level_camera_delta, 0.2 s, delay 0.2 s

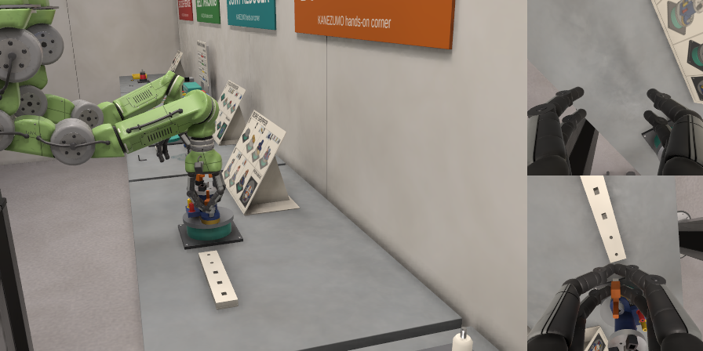R -165 485 1312, 0 100 0, -100 0 2, 0, tips 19 -6 146, 18 5 146, -18 13 146, -18 -12 146. L -313 488 1789, 0 100 0, 94 0 -35, 90, tips 18 53 147, 18 -53 147, -18 -52 147, -18 53 147. Base. Camera 645, -1 30 95, 100 3 0

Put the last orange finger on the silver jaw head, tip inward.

R481449588501519501500t500512494i500482490m500480491r500519491 L500500500500500500501i500500500m500500500r500501500
